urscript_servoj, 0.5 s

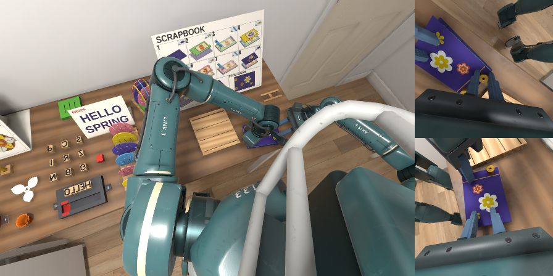R joints 62 50 -76 98 -72 67 109, 417 -127 895, -19 60 -78, 95 31 1, 28. L joints 96 7 -113 103 -89 67 144, 358 -27 891, 0 0 -100, -76 65 0, 19. Torso joints 416. Base. Camera 75 141 1596, 37 1 -93, 12 -99 4
servoj([1.0748, 0.8783, -1.3322, 1.7133, -1.2648, 1.1771, 1.9057]) # right
rq_move(191) # right
servoj([1.6786, 0.1263, -1.9748, 1.7943, -1.5463, 1.1674, 2.5059]) # left
rq_move(212) # left
set_torso([0.416])
set_base([0.000, 0.000, 0.0000])

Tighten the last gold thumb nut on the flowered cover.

servoj([1.0685, 0.8732, -1.3406, 1.7089, -1.2763, 1.1714, 1.9076]) # right
servoj([1.6652, 0.1354, -1.9658, 1.7846, -1.5481, 1.1731, 1.3163]) # left
rq_move(231) # left
set_base([0.000, 0.000, -0.0001])
